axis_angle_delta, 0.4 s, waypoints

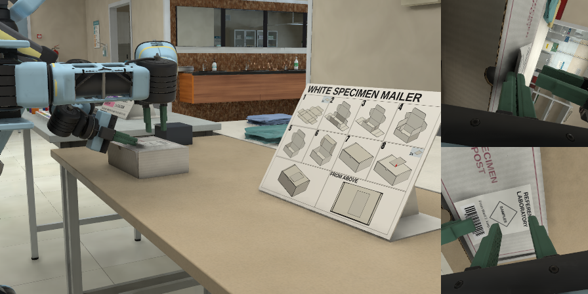R 542 -3 126, 4 0 -100, 100 -2 4, 38. L 468 5 91, 93 -3 -36, 36 -1 93, 0. Base. Camera -129 -1355 331, 55 82 -17, 83 -55 0

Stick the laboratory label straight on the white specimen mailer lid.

right position: -0.1 0.6 -3.3; rotation: -0.35 0.94 0.05 0.5
left position: 0.0 0.0 0.0; gripper: 0.4
base: 0.0 0.0 0.0
